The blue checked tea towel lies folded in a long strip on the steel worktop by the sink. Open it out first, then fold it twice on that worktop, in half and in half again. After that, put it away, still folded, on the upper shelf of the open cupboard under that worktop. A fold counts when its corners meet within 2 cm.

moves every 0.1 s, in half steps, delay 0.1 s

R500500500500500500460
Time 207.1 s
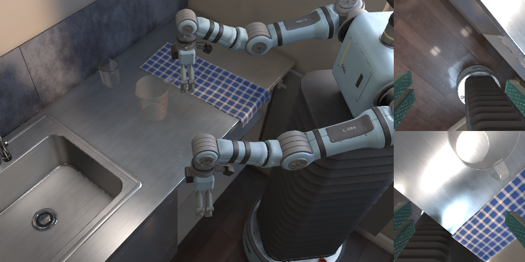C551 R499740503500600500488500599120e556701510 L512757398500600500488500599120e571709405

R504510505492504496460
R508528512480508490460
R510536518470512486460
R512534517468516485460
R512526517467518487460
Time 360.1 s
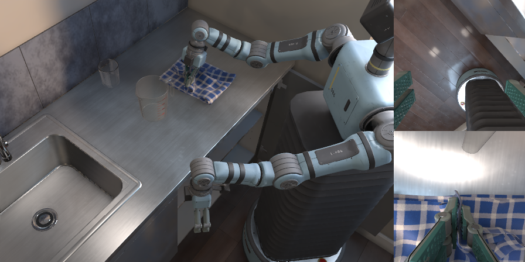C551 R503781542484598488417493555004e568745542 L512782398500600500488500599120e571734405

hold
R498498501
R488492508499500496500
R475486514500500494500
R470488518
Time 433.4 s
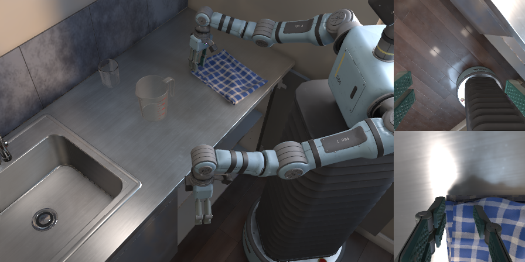C551 R513785571494600494574509567040e573729554 L512768398500600500488500599120e571720405

R500504500
hold
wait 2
R500502500
R500506500
R499508498
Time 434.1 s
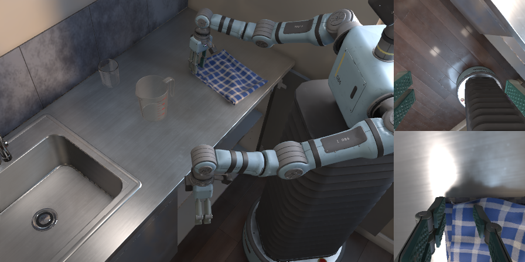C551 R513787571493600494574509566040e573730554 L512768398500600500488500599120e571720405

R499508498
R500506500
R502506499
R500500500
hold
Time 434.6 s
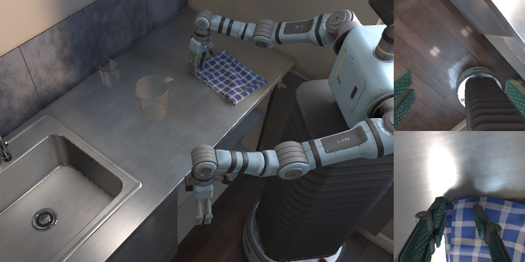C551 R513788571493600494574509566040e573730553 L512768398500600500488500599120e571720405

hold
hold
hold
hold
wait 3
R503498501494500508500
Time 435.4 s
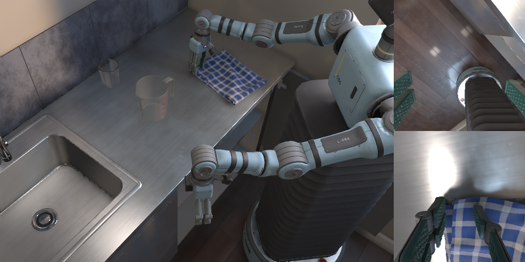C551 R512788571493600494574509566040e573730553 L512768398500600500488500599120e571720405

R503498503488500514497
R506498505486500515500
R506498506486500515493
R506498506487500512500
R508498506490500509492
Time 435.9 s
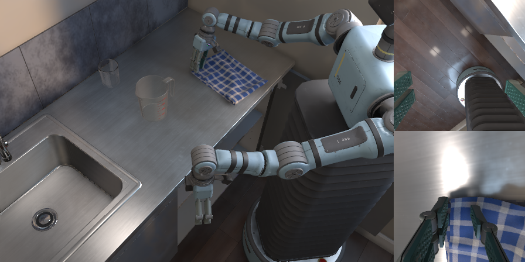C551 R514787572482597485572523565032e579733559 L512768398500600500488500599120e571720405

R508500506
R508500506498500501490
R508500506501500497500
R506500506505500494492
R506502506508500491500
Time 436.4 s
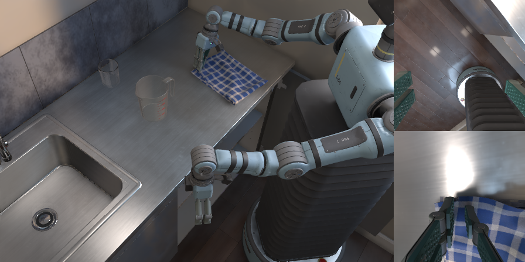C551 R515787573480597483572526564012e583734563 L512768398500600500488500599120e571720405

R506502505509500489495
R503500501510500491500
R503500501508500491500
R500500500506500494500
R501500497505500494500
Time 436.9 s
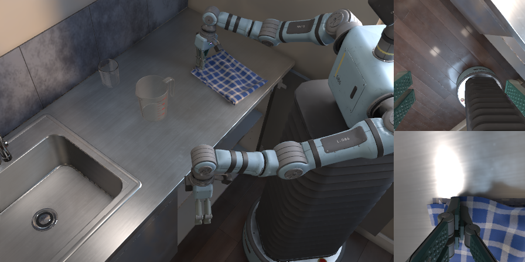C551 R516787574488599490574515566000e580733560 L512768398500600500488500599120e571720405

hold
hold
hold
R500486500
R499474498502500499536
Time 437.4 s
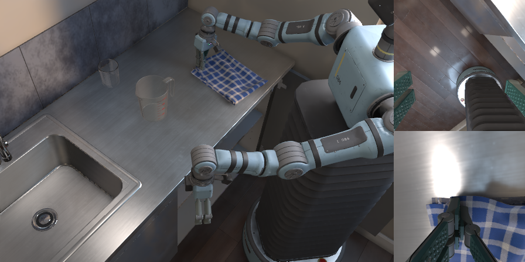C551 R516787574490599491574513566000e579733559 L512768398500600500488500599120e571720405

R501480489503500497500
R502492479506500492500
R502498472508500491500
R503500470508500491500
R503500470508500491500
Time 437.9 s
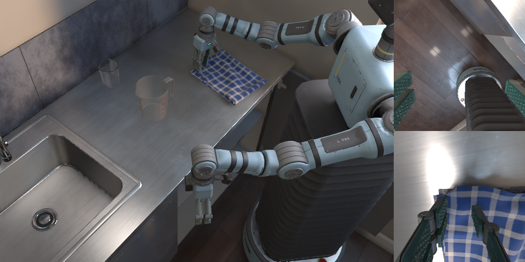C551 R516784570495600497575506566036e577733556 L512768398500600500488500599120e571720405

R502500472506500492500
R501500483504500492500
hold
hold
hold
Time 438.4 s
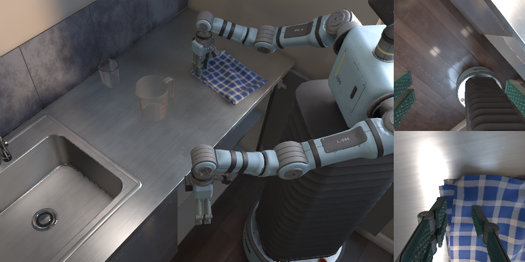C551 R517784565500600501575499567036e575734551 L512768398500600500488500599120e571720405

R502502499
R502506499499500503500
R502510499
R502510499499500503500
R502512499496500501500
R503512501
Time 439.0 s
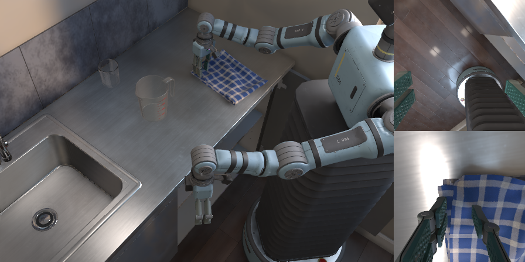C551 R517786565499600500575501566036e576735552 L512768398500600500488500599120e571720405

R503510501
R502508499501500502500
R499508498
R500506500
R500506500
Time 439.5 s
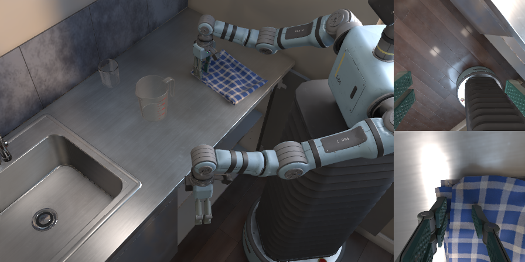C551 R517789565498600499575502566036e577736552 L512768398500600500488500599120e571720405

R500508500
R500500500
hold
hold
hold
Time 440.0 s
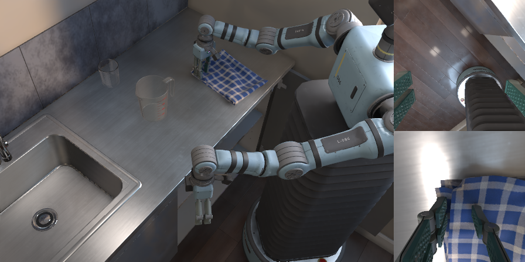C551 R517789565498600499575502566036e577736552 L512768398500600500488500599120e571720405

hold
hold
hold
R500502500500500500495
R503502503
R506502505498500501490
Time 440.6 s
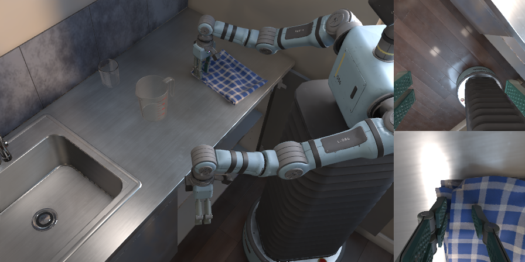C551 R517789565498600499575502566036e577736552 L512768398500600500488500599120e571720405

R508502506
R508502506499500503490
R507502508495500506490
R507500508492500507491
R509500508490500509500
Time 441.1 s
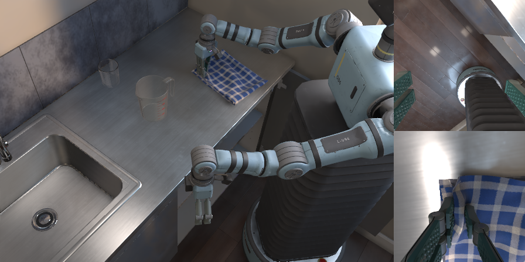C551 R519789566496600497575505566016e580737554 L512768398500600500488500599120e571720405

R509500508492500509494
R508498506
R506498505496500501495
R503500503498500501495
R503500503500500500495
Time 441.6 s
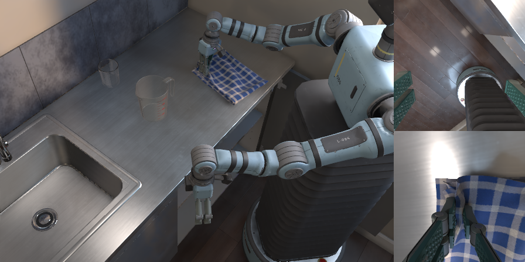C551 R521788568491599492574512566010e584738559 L512768398500600500488500599120e571720405

hold
hold
R500500500
hold
hold
R499500498502500499510
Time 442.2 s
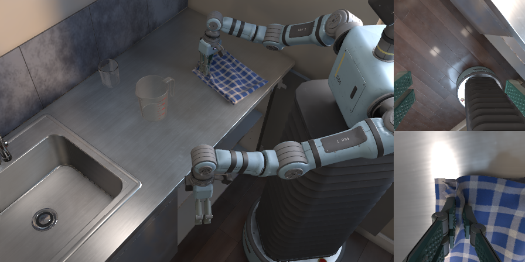C551 R521788568491599492574512566009e585738560 L512768398500600500488500599120e571720405

R497502497503500497506
R496500495505500494500
R494500495505500496507
R494500494505500494500
R492500494506500494512
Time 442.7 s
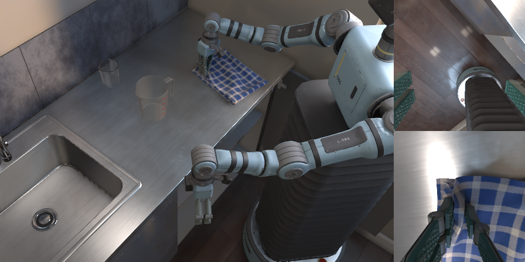C551 R520789567494600495574508566021e582738557 L512768398500600500488500599120e571720405

R494500494506500494500
R494500494505500496506
R494500494
R494500495501500497503
hold
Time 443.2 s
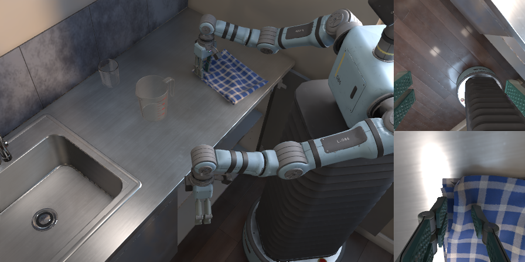C551 R518788566498600499575502567037e578737553 L512768398500600500488500599120e571720405

R499498498
R499488498
R498476501
R492460509
R488452516
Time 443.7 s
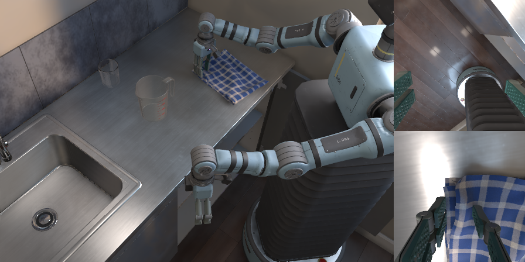C551 R518785566499600499575502567038e577736553 L512768398500600500488500599120e571720405

R491468511
hold
R498500501
hold
hold
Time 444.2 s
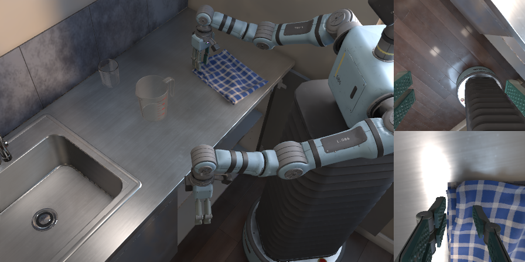C551 R516780568499600499575502567038e574732553 L512768398500600500488500599120e571720405

R501500502500516500500
R502500506500532500500
R503498510500538500500
R503500510500538500500
R503500510500540500500
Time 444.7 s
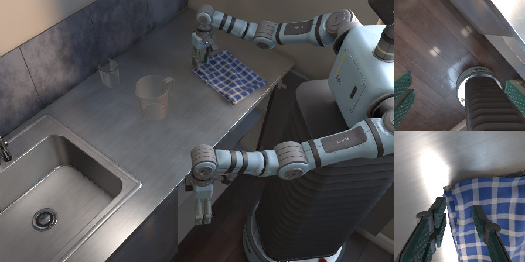C551 R516780569499600499587502549038e574731554 L512768398500600500488500599120e571720405

R502500508500540500500
R502498508502540499500
R502498508502540499500
R503498510500540500500
R503500510500540500500
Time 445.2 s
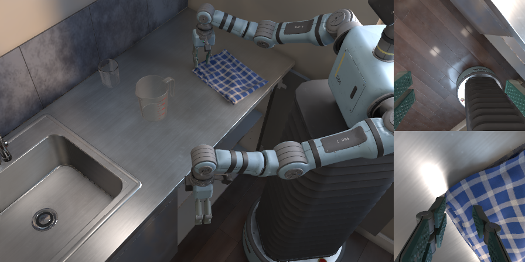C551 R517779571499600500599501514038e574731555 L512768398500600500488500599120e571720405

R502500508500538500500
R501500508500538500500
R501498508500538500500
R502498508500538500500
R502500508500538500500
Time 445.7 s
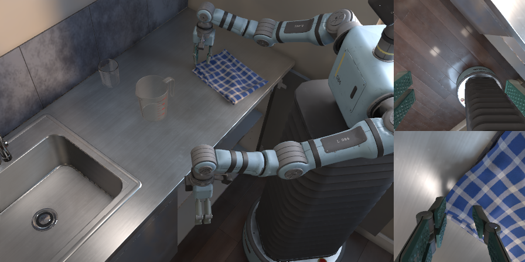C551 R517779574499600500598501478038e574730556 L512768398500600500488500599120e571720405

R502500508500538500500
R501498510500538500500
R501498510500538500500
R502500508500540500500
R502500508500540500500
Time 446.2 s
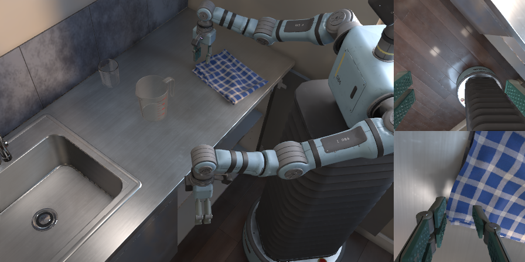C551 R518779576499600500584500446038e574729556 L512768398500600500488500599120e571720405

R502498508500538500500
R502498508500536500500
R502500506500522500500
hold
hold
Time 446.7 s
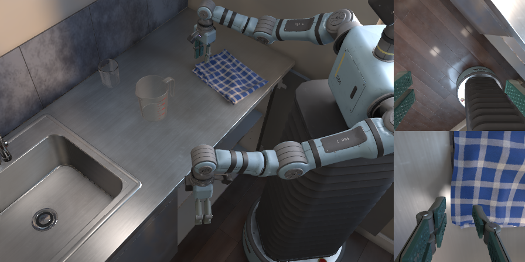C551 R518779578500600500565500424038e574728557 L512768398500600500488500599120e571720405

hold
R503510501506500505497
R503522503511500507500
R504528505511500509500
R504528505511500509500
R501524504
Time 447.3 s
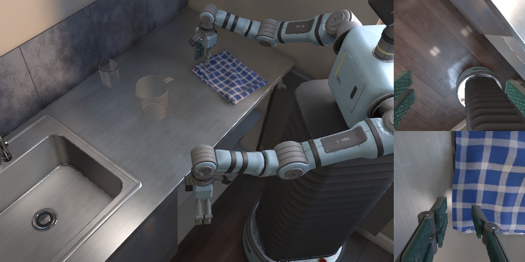C551 R518783579496600506565507424035e578733558 L512768398500600500488500599120e571720405

R501518502
R500514500
R500508500
hold
hold
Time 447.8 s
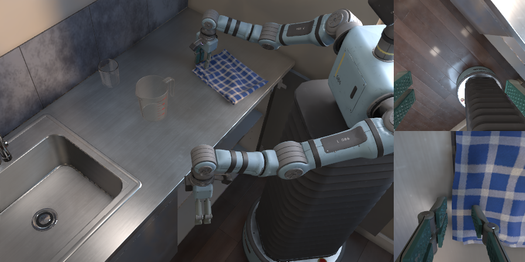C551 R518788579493599509565511425035e580735557 L512768398500600500488500599120e571720405

R500502500495500497500
R500504500492500496497
R503502497
R505502496500500500493
R505502496503500503500
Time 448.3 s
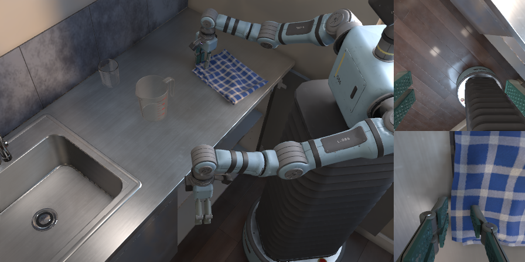C551 R519788579495600505565507425032e579734557 L512768398500600500488500599120e571720405

R505500496508500506493
R506498494514500512500
R506498492523500520497
R508500491526500523500
R508500491524500522494
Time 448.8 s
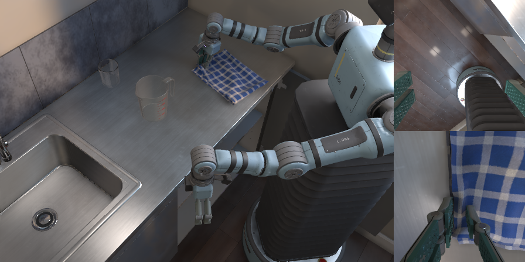C551 R520788578486598516564521426017e587740559 L512768398500600500488500599120e571720405

R508500491521500519500
R506502492515500514497
R504502492509500508500
R505500494503500503495
hold
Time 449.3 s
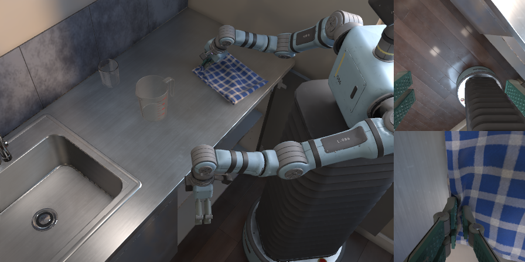C551 R522788576472590532559543432006e597747559 L512768398500600500488500599120e571720405

R503502497
hold
hold
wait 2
R500498500
R502494499
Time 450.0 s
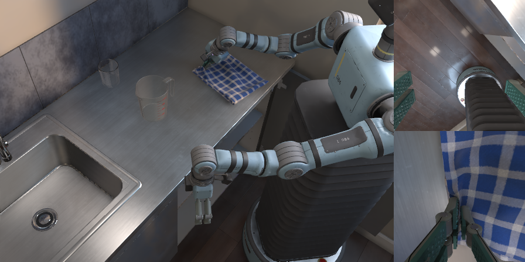C551 R522788575472590532559543431002e598748559 L512768398500600500488500599120e571720405

R503490497
R501486496
R498484494
hold
hold
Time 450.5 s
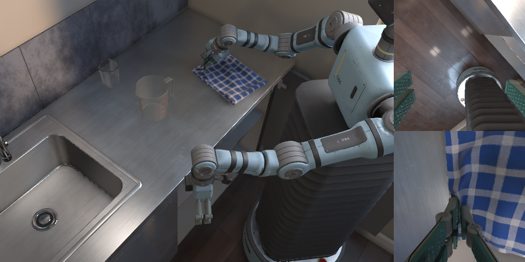C551 R522785574472590532559543432002e597747559 L512768398500600500488500599120e571720405

hold
hold
R497492497494500494500
R492486494488500487500
R487486492484500484500
R484490488483500485500
